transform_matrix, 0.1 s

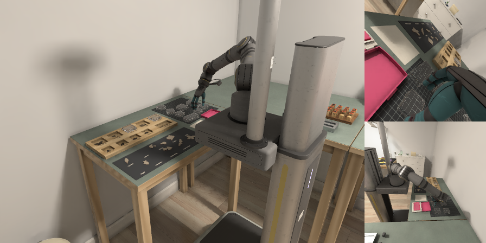R 452 -173 43, 2 2 -100, -5 100 2, 63, tips 13 1 105, 17 77 106, 3 77 105. Base. Camera -387 836 584, 62 -65 -44, -73 -69 -2
matrix: -0.999 -0.050 0.016 0.452 -0.050 0.999 0.020 -0.173 -0.017 0.019 -1.000 0.043; gripper: 0.063; thumb: 0.013 0.001 0.105; index: 0.017 0.077 0.106; middle: 0.003 0.077 0.105
base: 0.000 0.000 0.000

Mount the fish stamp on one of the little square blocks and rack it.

matrix: -0.998 -0.067 0.016 0.453 -0.067 0.998 0.020 -0.174 -0.017 0.019 -1.000 0.038; gripper: 0.061; thumb: 0.013 0.003 0.105; index: 0.017 0.075 0.106; middle: 0.003 0.074 0.105
